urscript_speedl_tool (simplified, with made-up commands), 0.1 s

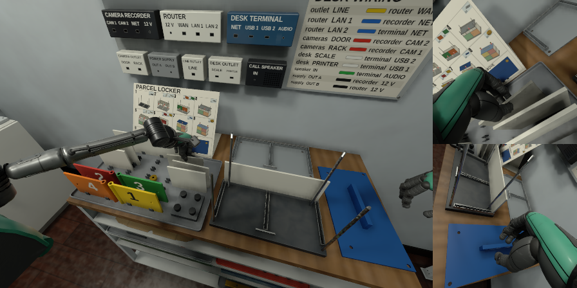R 500 422 227, 0 100 0, -70 0 71, 25, tips 15 27 124, 21 67 126, 4 67 125, -12 67 122, -27 70 109. L -118 491 476, 1 100 0, -29 0 -96, 2, tips 15 -38 125, 21 -56 126, 4 -55 126, -12 -52 122, -28 -53 109. Base. Head 15 40. Camera 614, -1 67 74, 100 1 0

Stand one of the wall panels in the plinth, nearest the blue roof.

right: speedl(in_tool([0.000, 0.000, 0.000, 0.00, 0.00, 0.00]), a=5)
right: rq_move(191)
right: set_thumb([0.000, 0.000, 0.000])
right: set_index([0.000, 0.000, 0.000])
right: set_middle([0.000, 0.000, 0.000])
right: set_ring([0.000, 0.000, 0.000])
right: set_little([0.000, 0.000, 0.000])
left: speedl(in_tool([0.000, 0.000, 0.000, 0.00, 0.00, 0.00]), a=5)
left: rq_move(255)
left: set_thumb([0.002, 0.010, 0.007])
left: set_index([0.000, 0.000, 0.000])
left: set_middle([0.000, 0.000, 0.000])
left: set_ring([-0.001, 0.013, -0.001])
left: set_little([0.000, 0.000, 0.000])
set_base([0.000, 0.000, 0.00])
set_head([0.00, 0.00])
